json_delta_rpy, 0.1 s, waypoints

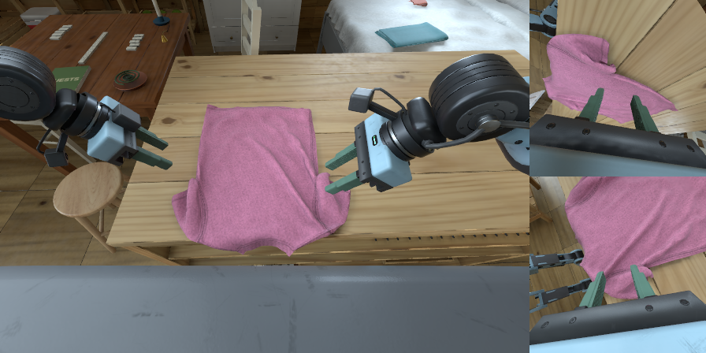R 395 -131 946, 8 47 -88, 99 -16 0, 45. L 456 216 937, 17 -45 -88, 92 40 -3, 48. Base. Head 0 58. Camera 192 0 1270, 53 0 -85, 0 -100 0

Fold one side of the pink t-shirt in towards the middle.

{"right": {"position": {"x": 7.9, "y": 47.3, "z": 3.6}, "rotation": {"roll": -0.3, "pitch": 0.0, "yaw": -2.8}}, "left": {"position": {"x": 50.5, "y": 6.8, "z": 1.7}, "rotation": {"roll": 0.6, "pitch": -0.8, "yaw": 12.9}}, "base": {"forward": 0.0, "left": -1.0, "turn_left": 0.0}, "head": {"pan": 0.0, "tilt": -0.4}}
